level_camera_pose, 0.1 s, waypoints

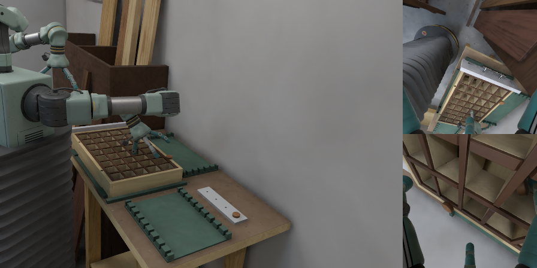R -133 644 1351, 60 79 -11, -23 31 92, 142, tips 0 -95 138, 83 49 138, -82 48 139. L -615 451 1578, 1 100 0, 0 0 100, 142, tips 0 109 127, 95 -55 129, -95 -55 129. Base. Camera 715, 4 37 93, 99 -11 0
R467661588560579489477531592142t500500500i500500500m500500500 L346613644501600500500500600142t500500500i500500500m500500500 B500500500

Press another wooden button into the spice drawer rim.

R466660588564576488479532592142i497498502m501500500 L346613644500600500498500600142i501499499m499499499
